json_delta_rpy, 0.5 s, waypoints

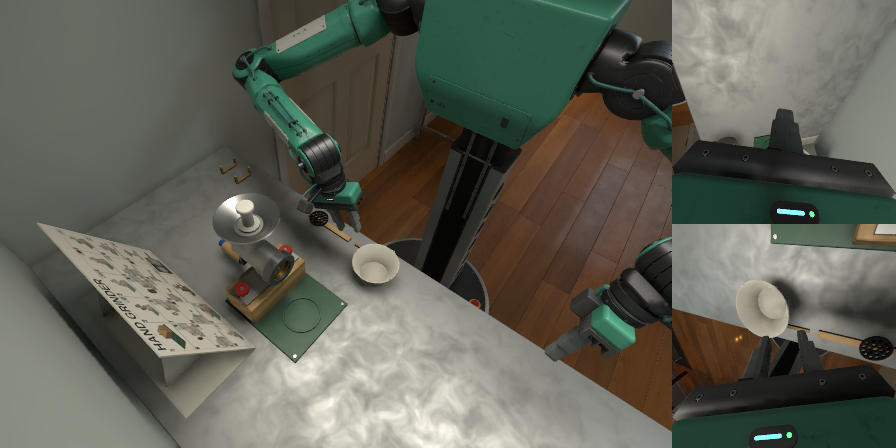R 412 -117 147, -10 35 -93, 24 -90 -36, 34. L 480 354 264, 40 -22 -89, 91 3 40, 0. Base. Camera 889 219 864, -50 -39 -77, -63 77 2

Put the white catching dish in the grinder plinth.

{"right": {"position": {"x": 7.4, "y": 13.6, "z": -51.5}, "rotation": {"roll": 0.2, "pitch": -0.4, "yaw": 0.0}}, "left": {"position": {"x": 0.1, "y": -0.4, "z": 0.1}, "rotation": {"roll": 0.0, "pitch": -0.1, "yaw": -0.3}}, "base": {"forward": 0.0, "left": 0.1, "turn_left": 0.0}}
